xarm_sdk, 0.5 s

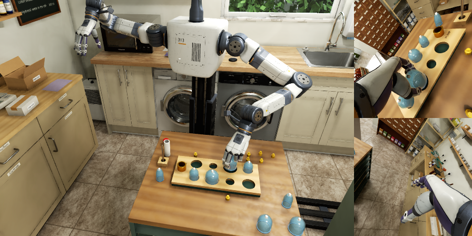R 378 -420 433, 0 0 -100, 100 0 0, 96, tips 15 -12 123, 21 106 124, 4 106 125, -13 107 122, -28 104 102. L 479 338 65, 0 0 -100, -97 25 0, 49, tips 16 -14 124, 24 -79 125, 6 -78 125, -10 -42 56, -22 -42 51. Base. Camera 1286 469 818, -75 -36 -55, -42 91 -2
right.set_servo_cartesian([378.3, -419.7, 433.0, -180.0, 0.0, 90.0])
right.set_gripper_position(850)
right.move_thumb(15.0, -12.0, 123.1)
right.move_index(21.1, 105.7, 124.2)
right.move_middle(4.0, 106.2, 125.3)
right.move_ring(-12.5, 106.7, 121.6)
right.move_little(-28.1, 104.4, 102.2)
left.set_servo_cartesian([478.8, 337.7, 65.4, 179.9, -0.2, -104.2])
left.set_gripper_position(435)
left.move_thumb(15.5, -14.2, 124.3)
left.move_index(24.0, -78.8, 125.5)
left.move_middle(6.5, -77.9, 125.5)
left.move_ring(-9.7, -42.3, 56.0)
left.move_little(-22.1, -42.2, 50.8)
base.move(0.0, 0.0, 0.0)

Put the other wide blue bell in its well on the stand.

right.set_servo_cartesian([378.5, -419.7, 432.9, -180.0, 0.0, 90.0])
right.move_thumb(14.9, -11.9, 123.1)
left.set_servo_cartesian([477.1, 339.0, 52.5, 179.8, -0.2, -104.3])
left.set_gripper_position(308)
left.move_thumb(18.1, -46.3, 116.3)
left.move_index(22.3, -61.5, 122.5)
left.move_middle(6.1, -60.5, 120.5)
left.move_ring(-9.8, -42.5, 55.9)
left.move_little(-21.6, -41.8, 51.1)
base.move(0.0, 0.1, 0.0)
